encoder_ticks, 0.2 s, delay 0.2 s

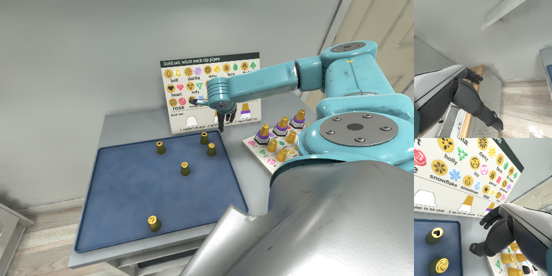R joints 71 85 -87 115 44 -87 118, 376 -525 931, -1 0 -100, 17 -98 0, 50, tips 16 14 124, 21 79 125, 4 79 125. L joints 124 25 -53 64 66 -116 31, 521 226 1426, 0 0 -100, -100 0 0, 96, tips 15 12 123, 21 -106 124, 4 -106 125. Torso joints 346. Base. Head -52 46. Camera 105 -63 1403, 43 -55 -72, -79 -62 0
2850,3011,1056,3351,2552,1053,3394,50,16,14,124,21,79,125,4,79,125,3456,2337,1446,2778,2805,733,2397,96,15,12,123,21,-106,124,4,-106,125,346,0,0,2048,1457,2572

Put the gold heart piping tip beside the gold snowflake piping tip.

2881,2870,1021,3251,2539,1049,3401,50,16,14,124,21,79,125,4,79,125,3454,2338,1446,2781,2805,734,2399,96,15,12,123,21,-106,124,4,-106,125,347,0,0,2048,1457,2572
